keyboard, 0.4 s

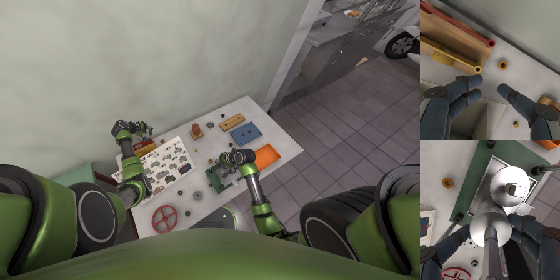R 90 811 277, 0 100 -3, 89 -2 -46, 48, tips 0 -33 145, 12 32 146, -12 32 146. L -418 827 508, 0 99 15, 58 -12 81, 21, tips 0 20 145, 12 -19 146, -12 -19 146. Base. Head 0 60. Camera 1023, 0 87 50, 100 0 0

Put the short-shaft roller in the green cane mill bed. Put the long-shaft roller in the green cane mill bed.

R> x15 L> a53 f29 s30 k3 q25 l8
